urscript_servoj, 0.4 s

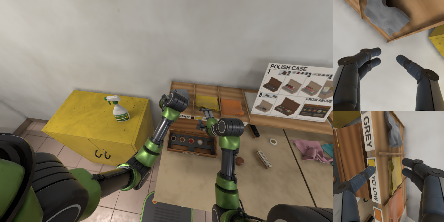R joints -4 -3 130 14 -105 -5, 551 -126 1193, 83 34 -44, 47 0 88, 52, tips 0 -35 145, 12 34 147, -12 34 147. L joints -27 17 110 -42 -105 -29, 651 67 1230, 87 -3 -49, -28 79 -55, 30, tips 0 24 145, 12 -23 146, -12 -23 146. Torso joints 814. Base. Camera 107 10 1811, 59 9 -80, 14 -99 0
servoj([-0.0645, -0.0488, 2.2612, 0.2487, -1.8330, -0.0954]) # right
rq_move(149) # right
set_thumb([0.000, -0.035, 0.145]) # right
set_index([0.012, 0.034, 0.147]) # right
set_middle([-0.012, 0.034, 0.147]) # right
servoj([-0.4727, 0.2888, 1.9135, -0.7359, -1.8280, -0.4988]) # left
rq_move(194) # left
set_thumb([0.000, 0.024, 0.145]) # left
set_index([0.012, -0.023, 0.146]) # left
set_middle([-0.012, -0.023, 0.146]) # left
set_torso([0.814])
set_base([0.000, 0.000, 0.0000])

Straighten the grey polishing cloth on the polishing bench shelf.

servoj([-0.0590, -0.0744, 2.2733, 0.2507, -1.8131, -0.1045]) # right
rq_move(148) # right
set_thumb([0.000, -0.036, 0.145]) # right
servoj([-0.4762, 0.3542, 1.8213, -0.8514, -1.7504, -0.7888]) # left
set_middle([-0.012, -0.022, 0.146]) # left
set_base([0.000, 0.000, 0.0002])
